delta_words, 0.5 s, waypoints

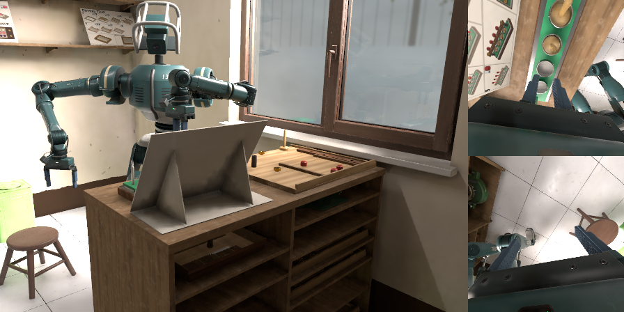R -747 561 1651, 0 100 0, -100 0 10, 110. L -184 287 1372, 0 100 0, -71 1 70, 28. Base. Camera 1244, 0 25 97, 100 -2 0

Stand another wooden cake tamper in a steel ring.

R right 0 L right 113 up 1 away 101 ccw 7 B500500500
